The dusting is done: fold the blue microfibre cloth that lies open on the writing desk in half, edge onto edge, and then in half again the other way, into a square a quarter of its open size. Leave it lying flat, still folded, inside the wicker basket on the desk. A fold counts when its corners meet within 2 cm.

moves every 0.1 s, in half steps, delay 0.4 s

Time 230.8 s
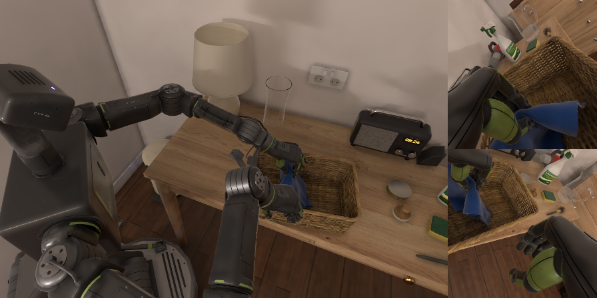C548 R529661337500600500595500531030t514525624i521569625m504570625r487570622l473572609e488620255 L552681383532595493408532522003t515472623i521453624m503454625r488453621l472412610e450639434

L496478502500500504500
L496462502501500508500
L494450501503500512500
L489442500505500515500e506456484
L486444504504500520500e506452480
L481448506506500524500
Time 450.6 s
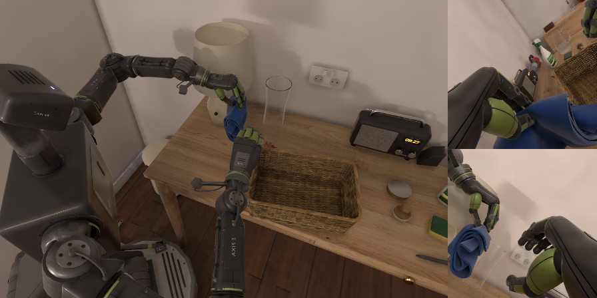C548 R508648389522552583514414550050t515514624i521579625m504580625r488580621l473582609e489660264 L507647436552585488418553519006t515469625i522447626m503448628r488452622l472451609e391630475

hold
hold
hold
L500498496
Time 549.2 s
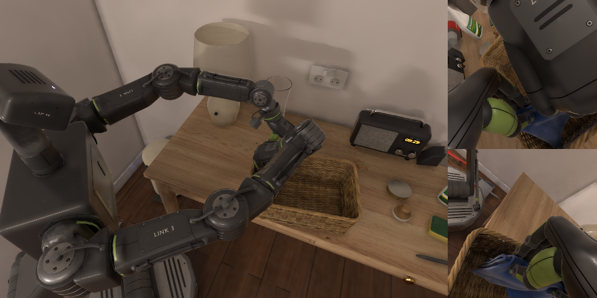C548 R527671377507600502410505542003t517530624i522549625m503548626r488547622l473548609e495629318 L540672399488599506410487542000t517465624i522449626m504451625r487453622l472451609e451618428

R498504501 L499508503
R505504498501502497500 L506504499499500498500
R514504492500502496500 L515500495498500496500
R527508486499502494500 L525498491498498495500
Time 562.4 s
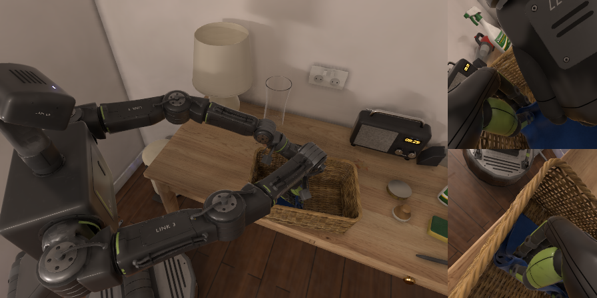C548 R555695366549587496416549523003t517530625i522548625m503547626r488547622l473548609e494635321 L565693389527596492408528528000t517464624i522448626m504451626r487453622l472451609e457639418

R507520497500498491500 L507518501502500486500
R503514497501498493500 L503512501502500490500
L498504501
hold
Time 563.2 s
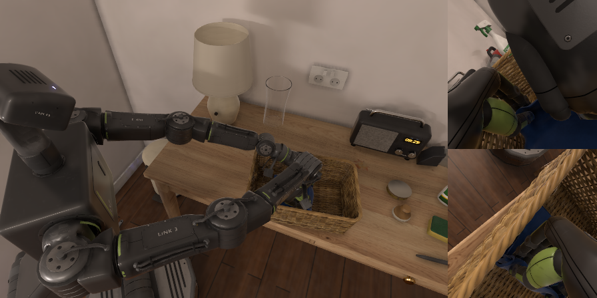C548 R561702365560580499421559520003t517529625i522548625m503547626r488547622l473548609e495639319 L571700389541591494414541529000t517463624i522448626m504450626r487453622l472451609e457650410

Rt498494500i500519501m500520501r499522500l499520500 Lt498513500i499483499m500481499r500477500l500478500
Rt498491500i500521499m501520499r501515499l501519499 Lt498516501i499482500r500482500l500484500
Rt499489501i500518499m501513499r501508499l501511499 Lt498516501i500486499m500488500r501489499l501492499
Rt500495500i500508499m500506499r500505500l501505499 Lt500506500i500495499m500495500l501495499
Rt500499500i500501500m500501500r500504500l500502500 Lt500501500
Rt500501500 Li500501500
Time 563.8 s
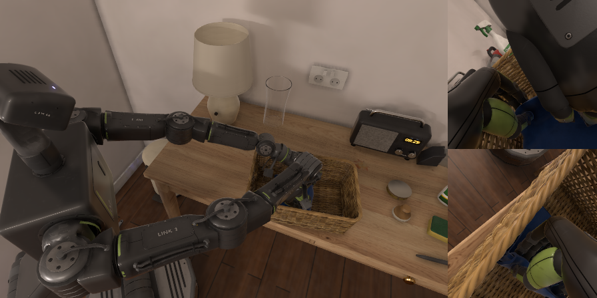C548 R561702365560580499422559520019t515529624i521562626m503563626r487564622l471565610e495639318 L571700389541591494414541529018t516469623i521437626m504436625r487435622l471434610e457650410

Ri500498501
hold
R496494500 L493494499
R496490500 L493490499499500498500
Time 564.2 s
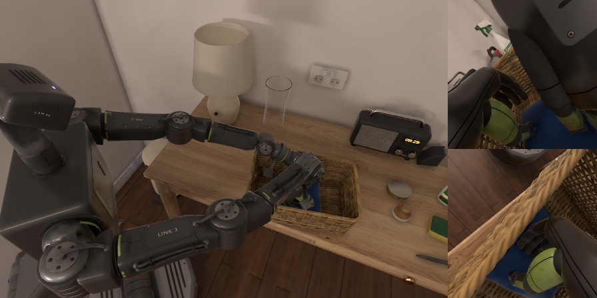C548 R561702365560580499422559520036t515521624i521573625m504572625r487571622l472574609e495638318 L571700389541591494414541529035t515479624i521428625m504429625r487428622l472427609e457650410

R496484500 L494482501
R496478500t500497500i500503500m500503500r500503500l500503500 L494476501t500503500i500497500m500497500r500497500l500497500
R494468496499502498500 L494468501497500499500
R493458494496504495500 L494460501495500498500r500498500
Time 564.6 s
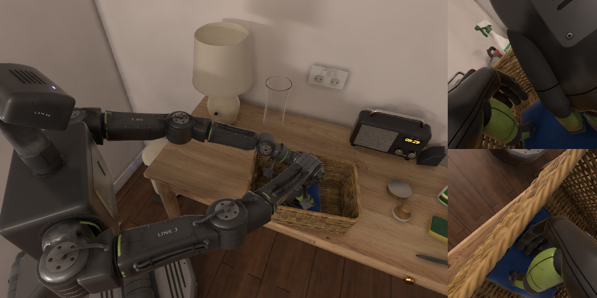C548 R561701365560580499422559520034t515522624i521571626m504571625r488572622l472574609e495638318 L571699389541591494414541529035t515478624i521429625m504429625r488428622l472426609e457649411

R491448495494506492500e501464488 L492444501495500498500e495476528
R488444499493506490500 L488430503495500498500e495468537
R487452499495504493500 L478426510495498504500e491452543
R485466500 L467432515498498510500e487442545
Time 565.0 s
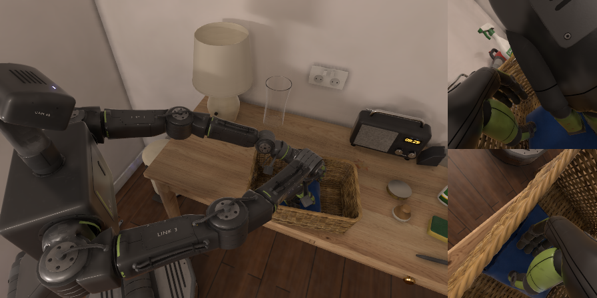C548 R560696365561580498422560520039t515520624i521574626m504574625r488574622l472577609e496635316 L571694389543590493414543528039t515480624i521426625m504426625r487425622l472424609e457645415

R486474504497502499500 L458438519499498512500
R488482507 L449448523499498513500
R488488512 L443456529502498514500
R491492515499500498500 L441460530503498516500
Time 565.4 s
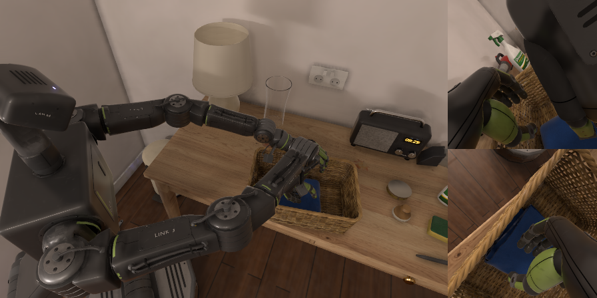C548 R559685364565576493426565520040t515519624i521574626m504574625r488575622l472577609e497627312 L568679391540591490413542526040t515481624i521426625m504426625r487425622l472423609e455635425

R492496517497500499500 L440466533504498518500
R492498517 L440472533504498518500
R492500521498498501500 L441478535504498518500
R490500522 L439482536504498518500e470470531
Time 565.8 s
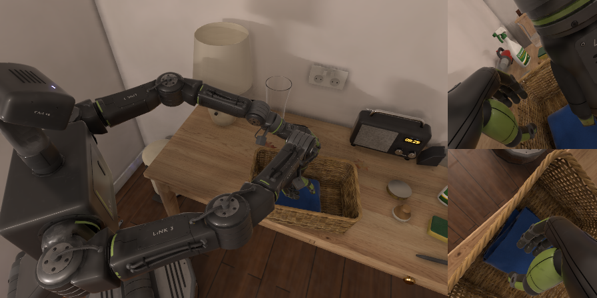C548 R557683366565576491427565520040t515519624i521574626m504574625r488575622l472577609e496626314 L558670396533594492409534525040t515481624i521426625m504426625r487425622l472423609e448624436

R488502523497498499500 L437486535503498516500
R490504522497500499500 L436492533504498514500
R492510521497502499500 L439496529503500512500
R491514519 L446498526502500510500
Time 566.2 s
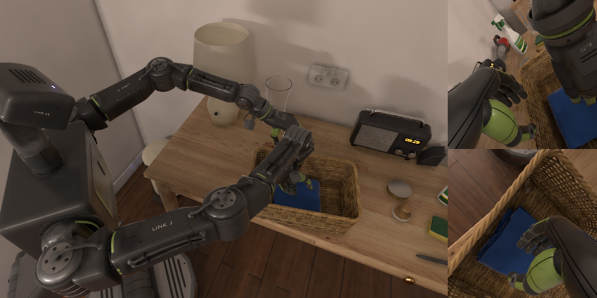C548 R556683371565576491427565518040t515519624i521574626m504574625r488575622l472577609e494627320 L545665404521598495405521523040t515481624i521426625m504426625r487425622l472423609e441616444

R491512515499500498500 L460498518501500506500
R492508508499500498500 L474498509
R496504502 L486498502501502502500
hold
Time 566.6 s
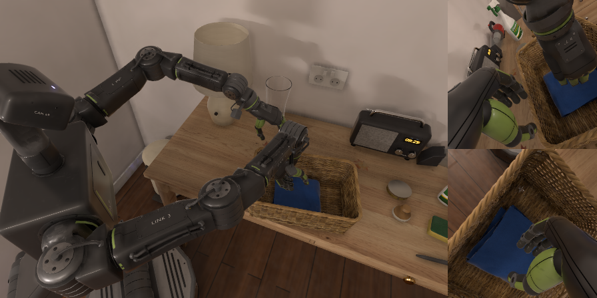C548 R554685376565575489427566517040t515519624i521574626m504574625r488575622l472577609e492629327 L531664412511599498403511523040t515481624i521426625m504426625r487425622l472423609e432613452

hold
hold
hold
hold
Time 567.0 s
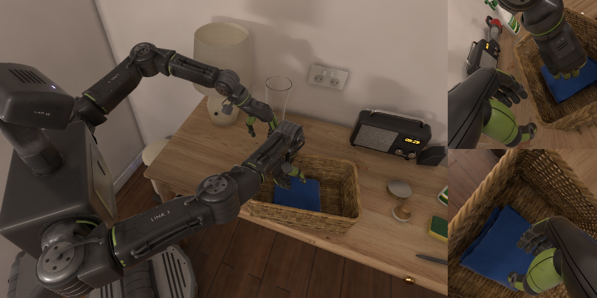C548 R554687378566575488427567517040t515519624i521574626m504574625r488575622l472577609e491630329 L527664414509600498403510523040t515481624i521426625m504426625r487425622l472423609e430613455

R496496495
hold
hold
R497498497
hold
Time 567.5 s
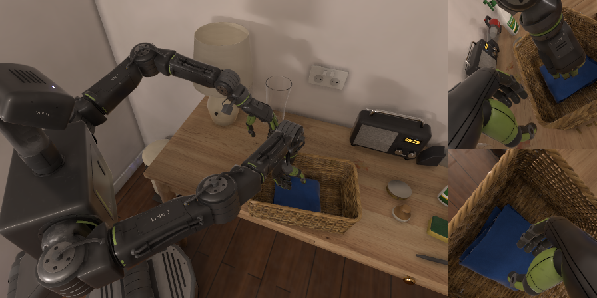C548 R553687378566575488427567517040t515519624i521574626m504574625r488575622l472577609e491630328 L527664414509600498403509523040t515481624i521426625m504426625r487425622l472423609e430613455

hold
Lt500503501i499495501m500504498r500501500
Lt500513502i498485502m501517488r500514494l501506499
Lt500523501i496475500m501529468r501530477l504524491
Lt501526498i496475497m502524459r502532457l507538470
Lt501519497i497484497m501512465r504518454l505529457
Li498493498m501501483r502505471l503511464
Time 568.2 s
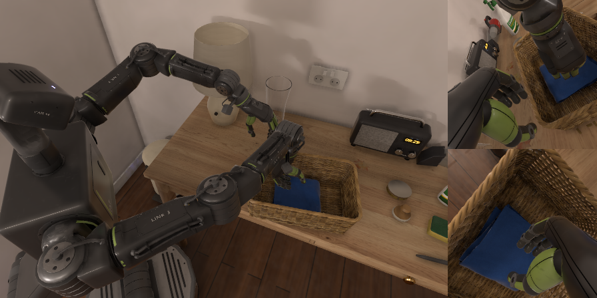C548 R553687378566575488427567517040t515519624i521574626m504574625r488575622l472577609e491630328 L527664414509600498403509523043t515483625i520423626m504428624r487426622l472424609e430613454

Lm500500492r500500488l501500481
Lr500500496
R498494495 Lt500496501i500505501m500501498l501500497
R499478487498500496500 Lt500492501i500504501
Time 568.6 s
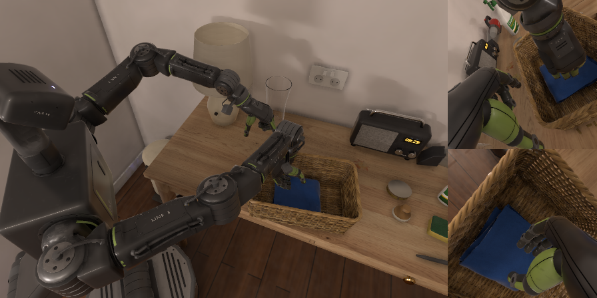C548 R553687378566575488427567517040t515519624i521574626m504574625r488575622l472577609e491630328 L527664414509600498403509523070t515511624i516395624m506456579r490460574l479462572e430613454

R498458477499500494500 Lt500492501i500505501
R503440466499500494500 Lt500494501i500506501r500500499l500500499
R506430460499500492500 L500496496t500489502i500514502m500500497r500500497l500500498
R510426458496502491500 L499498494498500501500t499500500i499501500m501500500r500500499l500500499
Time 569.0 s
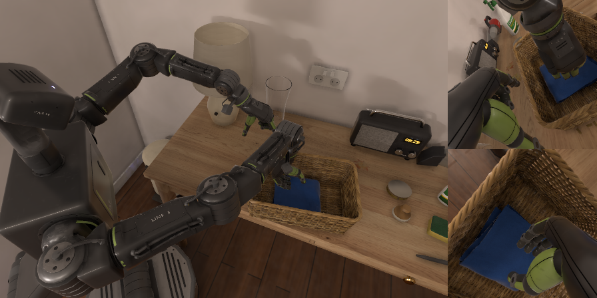C548 R553686377566574488428567517040t515519624i521574626m504574625r488575622l472577609e492629327 L527664414509600498403509523068t515510624i515398625m506456574r490460567l479461561e430613454

R514426457496502491500 L500500491m500500501r500500501
R518426457496502491500 L504500485496500502500i500494499l500500501
R520428456496502491500e496462482 L507500475496500502500
R521432458496502491500e495464489 L511504460494500501500
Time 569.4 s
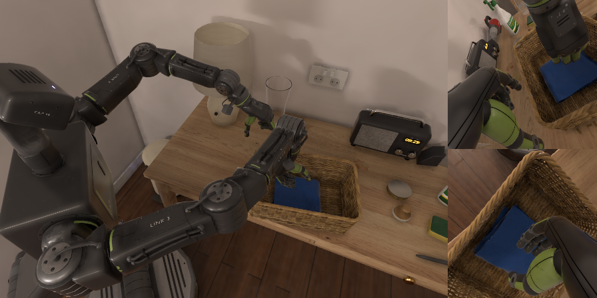C548 R555673371570570487432571516040t515519624i521574626m504574625r488575622l472577609e495620317 L527664414509600498403509523052t516499625i515408626m506456573r490460565l479461559e430613454

R521438462495504489500 L517508449492500501500
R517456473496502491500 L525516437491500504500e538512463
R511472484498500495500 L528526431491500504500e545512454
R507484490498500496500 L531532427492500501500
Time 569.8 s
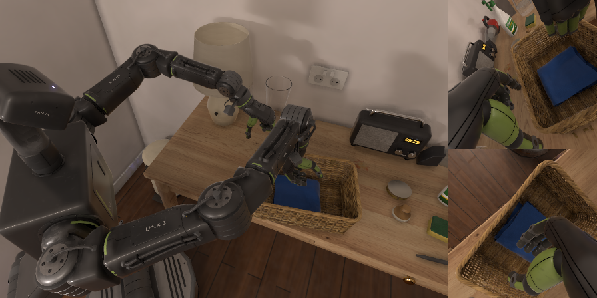C548 R560656361575564484438577515040t515519624i521574626m504574625r488575622l472577609e494612311 L529665408508600494403509523059t515504624i515403625m506456575r490460566l479461560e433614452

R504486494 L530536430494502501500
R502490495499500498500 L529538432493502503500
R499494498499500498500 L530538434493500503500
L533540435492500501500
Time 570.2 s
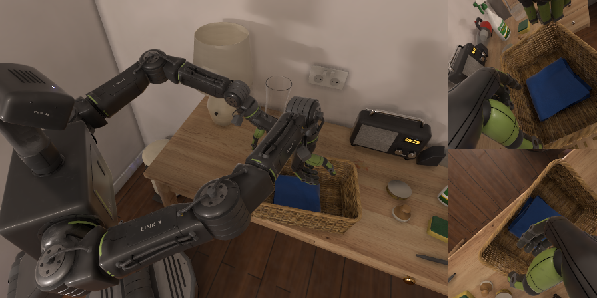C548 R563649357578560482441580514040t515519624i521574626m504574625r488575622l472577609e493609310 L534670396505599488403508523059t515504624i515403625m506456575r490460566l479461560e442616443

L535542436492500501500
R497498499 L535544441493500503500e534544428
L536546443493500503500
R499498498 L532550449494500501500
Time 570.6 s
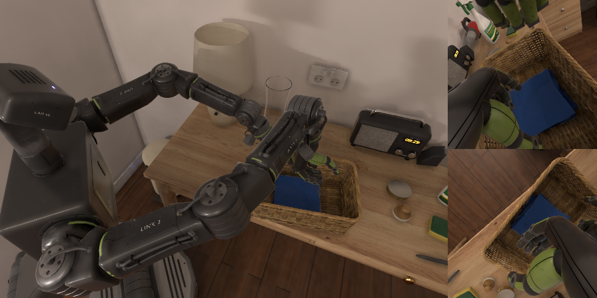C548 R564648356578559482442580513040t515519624i521574626m504574625r488575622l472577609e493609311 L541678381503598482403507523059t515504624i515403625m506456575r490460566l479461560e451625432

L524556455496500500500
L516550467
R496500502 L511544475
L507532486
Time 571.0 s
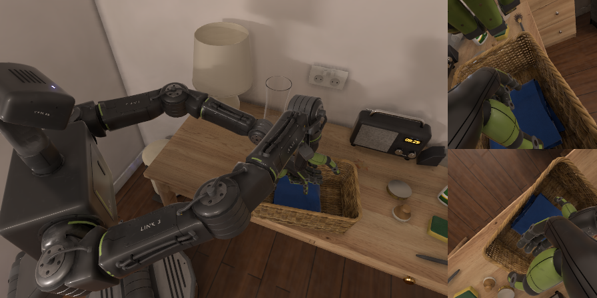C548 R564648356578559482442580513040t515519624i521574626m504574625r488575622l472577609e493609311 L549689368499597477403505523059t515504624i515403625m506456575r490460566l479461560e457635416

L500522491
L497510497
hold
hold
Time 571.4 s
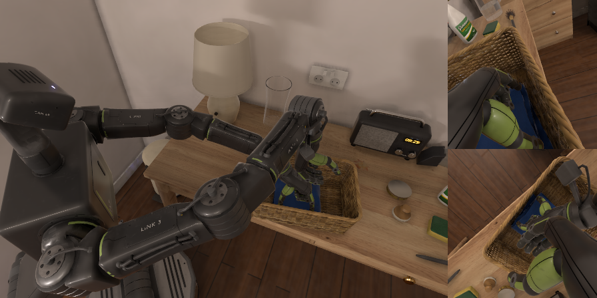C548 R564648356578559482442580513040t515519624i521574626m504574625r488575622l472577609e493609311 L553699360499597475403505523059t515504624i515403625m506456575r490460566l479461560e459643403

L496496502
hold
hold
hold
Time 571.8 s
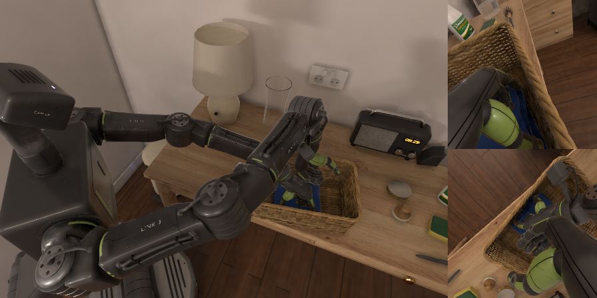C548 R564648356578559482442580513040t515519624i521574626m504574625r488575622l472577609e493609311 L554702360500597475403506523059t515504624i515403625m506456575r490460566l479461560e459645402

hold
R496498502 L495496502
R497498503 L493496505
hold
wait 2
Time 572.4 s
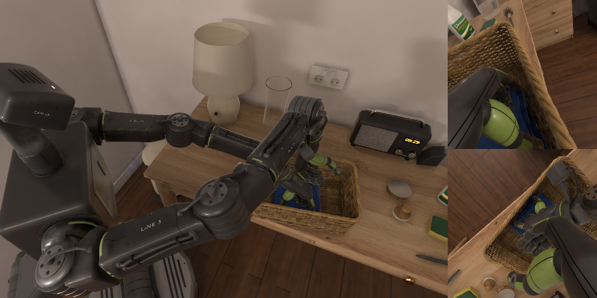C548 R564648356578559482442580513040t515519624i521574626m504574625r488575622l472577609e493609311 L554702360500597475403506523059t515504624i515403625m506456575r490460566l479461560e459645402

R496498500 L500506496504496498500i500501500
L504516494505494498500t501494501i500506501m500500499r500500499l500500499
L502520495505496498500t501499500i500501500l501500500
L498520501t500492501i500507501l500500499
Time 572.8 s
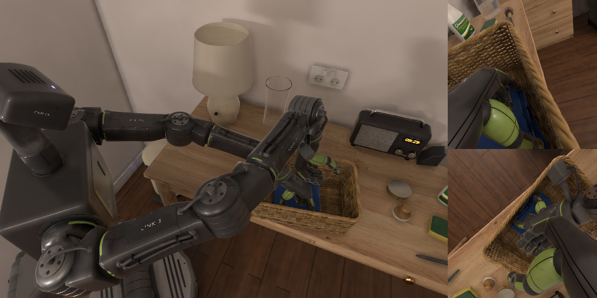C548 R564648356578559482442580513040t515519624i521574626m504574625r488575622l472577609e493609311 L554702360500597475403506523059t515504624i515403625m506456575r490460566l479461560e459644403

L495518502t500502500i500498500l500500501
L494512501t500495500i500505500l500500499
Lt500503499i500497499m500500501r500500501l500500501
L496500500t500499500i500501500m501500500
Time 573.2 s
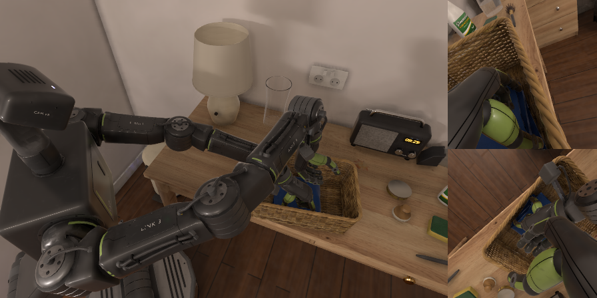C548 R564648356578559482442580513040t515519624i521574626m504574625r488575622l472577609e493609311 L555705359501598479402506521055t515501625i515406626m506456574r490460566l479461559e459647398

Lt500504499i500496499m500500501
hold
L495496502
L497496503500498500500
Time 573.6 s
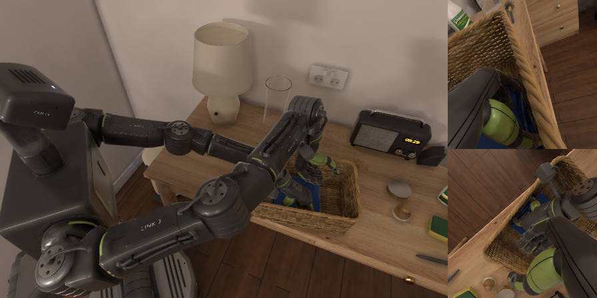C548 R564648356578559482442580513040t515519624i521574626m504574625r488575622l472577609e493609311 L555708359502598479402506521052t515499625i515408626m506456574r490460566l479461559e459648396

L500498504500496500500
L498502501
L496504502
hold
